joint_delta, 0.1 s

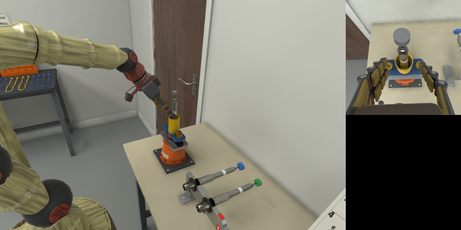R joints -22 -22 20 111 -24 42 43, 515 117 1097, 57 -7 -82, -12 -99 0, 70. Torso joints 56. Camera 130 -501 1506, 47 72 -51, 84 -54 2

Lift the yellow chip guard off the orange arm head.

R508506517510489466511500
